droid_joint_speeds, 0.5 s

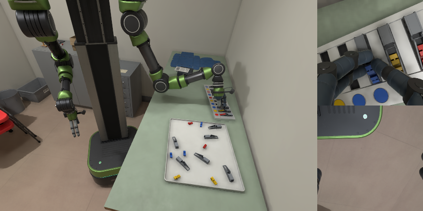R joints -4 -46 121 0 -105 -2, 116 -214 652, 15 3 -99, 98 9 15, 126, tips 0 -75 146, 12 74 147, -12 74 147. L joints 68 19 98 31 -106 72, 328 718 860, 7 44 -89, 72 -64 -27, 1, tips 0 10 146, 12 -5 146, -12 -11 146. Torso joints 557. Base. Camera 1002 104 1476, -76 22 -62, 25 97 3

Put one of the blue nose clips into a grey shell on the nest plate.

[0.00, 0.00, 0.00, 0.00, 0.00, 0.00, 0.00, 0.000, 0.000, 0.000, 0.000, 0.000, 0.000, 0.000, 0.000, 0.000, 0.00, 0.00, -0.01, 0.00, 0.00, 0.00, 1.00, 0.000, 0.000, 0.000, 0.000, 0.000, 0.000, 0.000, 0.000, 0.000, 0.000, 0.000, 0.000, 0.000]
